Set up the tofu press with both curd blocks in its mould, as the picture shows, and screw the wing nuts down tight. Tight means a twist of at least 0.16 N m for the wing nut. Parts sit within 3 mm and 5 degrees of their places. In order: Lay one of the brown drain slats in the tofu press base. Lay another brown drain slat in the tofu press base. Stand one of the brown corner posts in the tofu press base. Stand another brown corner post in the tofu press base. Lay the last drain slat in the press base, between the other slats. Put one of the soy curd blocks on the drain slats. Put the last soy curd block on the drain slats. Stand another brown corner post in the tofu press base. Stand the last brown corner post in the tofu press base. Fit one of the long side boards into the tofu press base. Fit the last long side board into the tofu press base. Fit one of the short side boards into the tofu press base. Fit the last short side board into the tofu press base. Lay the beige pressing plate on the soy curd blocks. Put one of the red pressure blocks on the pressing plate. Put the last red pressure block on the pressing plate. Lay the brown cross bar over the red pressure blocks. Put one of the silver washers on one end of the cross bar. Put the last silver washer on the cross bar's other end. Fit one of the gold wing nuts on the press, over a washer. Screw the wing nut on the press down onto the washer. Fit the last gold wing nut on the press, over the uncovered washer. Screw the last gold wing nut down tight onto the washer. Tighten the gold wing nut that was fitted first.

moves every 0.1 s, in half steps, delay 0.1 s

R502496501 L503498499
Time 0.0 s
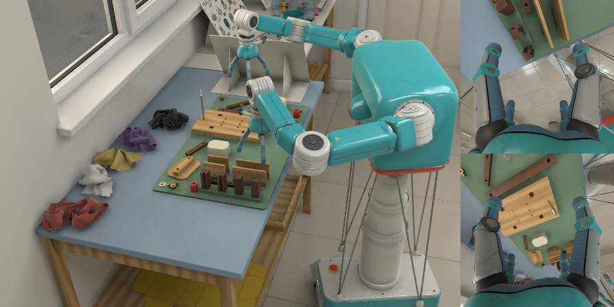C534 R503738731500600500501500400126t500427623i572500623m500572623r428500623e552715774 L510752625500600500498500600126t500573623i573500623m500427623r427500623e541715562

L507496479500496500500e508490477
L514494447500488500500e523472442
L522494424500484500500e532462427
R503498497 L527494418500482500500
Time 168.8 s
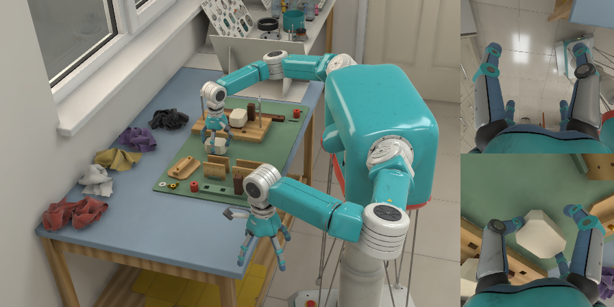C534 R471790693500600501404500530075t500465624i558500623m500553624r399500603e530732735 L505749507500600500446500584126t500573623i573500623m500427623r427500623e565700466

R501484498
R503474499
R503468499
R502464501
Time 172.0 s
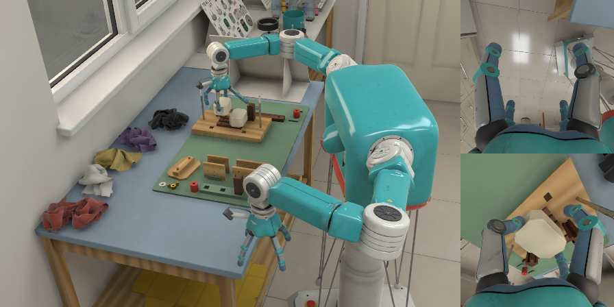C534 R475768731500600499531500595075t500465624i558500623m500553624r399500603e546718749 L505749507500600500446500584126t500573623i573500623m500427623r427500623e565700466

R504500526
R505504513
R504506502
R501506498
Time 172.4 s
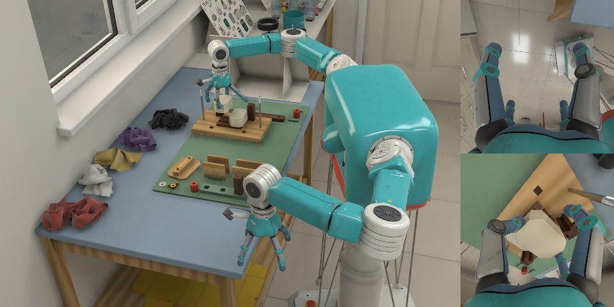C534 R476769735501600499534500594075t500465624i558500623m500553624r399500603e547718749 L505749507500600500446500584126t500573623i573500623m500427623r427500623e565700467

R501506498
R502504501
R502504501
R502502501
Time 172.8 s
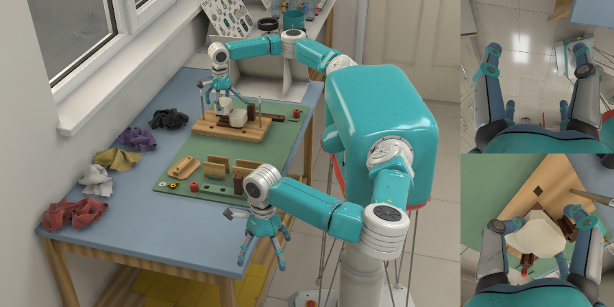C534 R476771735501600499533500594075t500465624i558500623m500553624r399500603e547719749 L505749507500600500446500584126t500573623i573500623m500427623r427500623e565700467

R503500499
hold
hold
hold
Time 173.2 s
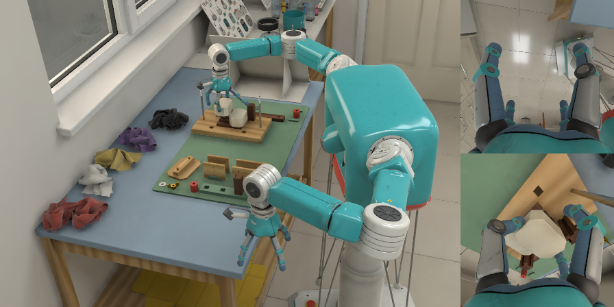C534 R476772735501600499533500594075t500465624i558500623m500553624r399500603e547719749 L505749507500600500446500584126t500573623i573500623m500427623r427500623e565700467

R500496500
R499496502500502500500
hold
R501496503
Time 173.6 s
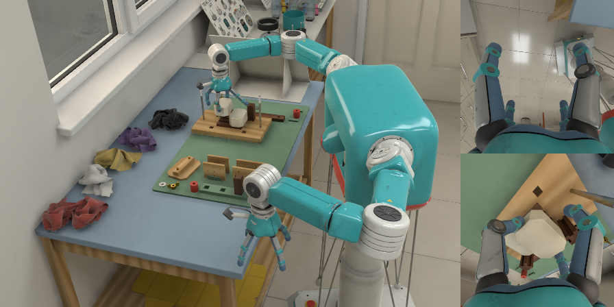C534 R475772735501600499534500594075t500465624i558500623m500553624r399500603e547719749 L505749507500600500446500584126t500573623i573500623m500427623r427500623e565700467

R502498501
R502502501
R500506500
R502508501
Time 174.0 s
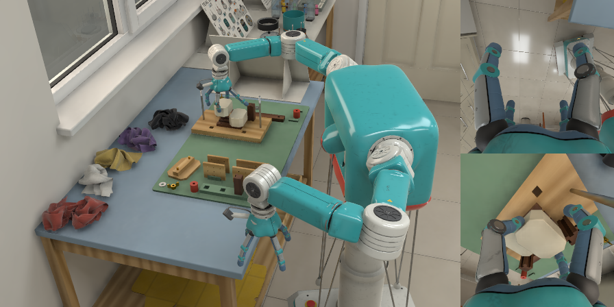C534 R475774735501600499534500594075t500465624i558500623m500553624r399500603e547720749 L505749507500600500446500584126t500573623i573500623m500427623r427500623e565700467

R502508501
R503506499
R501508498
R501508498
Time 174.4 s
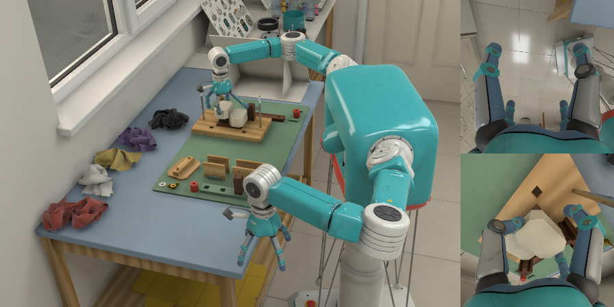C534 R475777735501600499534500594075t500465624i558500623m500553624r399500603e547721749 L505749507500600500446500584126t500573623i573500623m500427623r427500623e565700467

R502508501
R502506501
R502506501
R503506499
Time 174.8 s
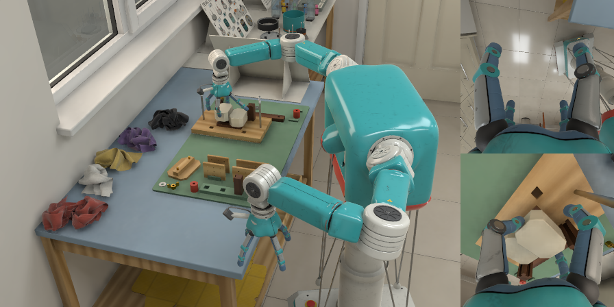C534 R475779735501600499534500594075t500465624i558500623m500553624r399500603e547722749 L505749507500600500446500584126t500573623i573500623m500427623r427500623e565700467

R503506499
R503506499
R502502501
R500498500
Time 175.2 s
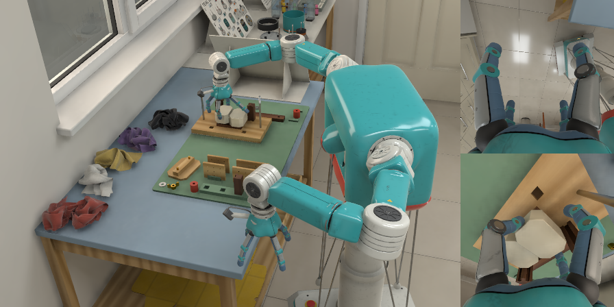C534 R476781735501600499534500594075t500465624i558500623m500553624r399500603e547723749 L505749507500600500446500584126t500573623i573500623m500427623r427500623e565700467

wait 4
R503496499
hold
R503496499
hold
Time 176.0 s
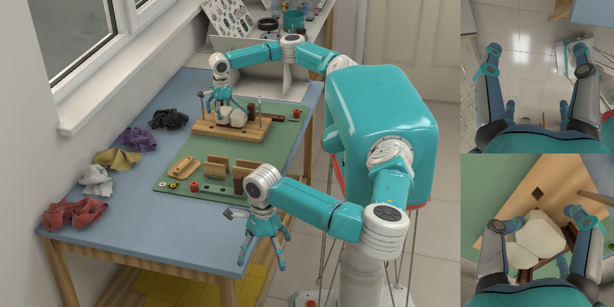C534 R476782735501600499534500594075t500465624i558500623m500553624r399500603e547723749 L505749507500600500446500584126t500573623i573500623m500427623r427500623e565700467

R502500501
R502502501
R502502501
R500502500
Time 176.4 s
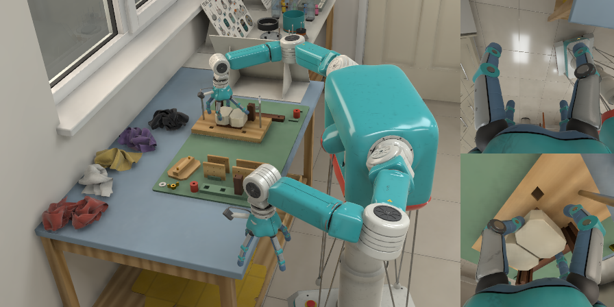C534 R476783735501600499534500594075t500465624i558500623m500553624r399500603e547724749 L505749507500600500446500584126t500573623i573500623m500427623r427500623e565700467

R501502498
R502496501
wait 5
Rt500502499m500495500
Rt500484500m500500501
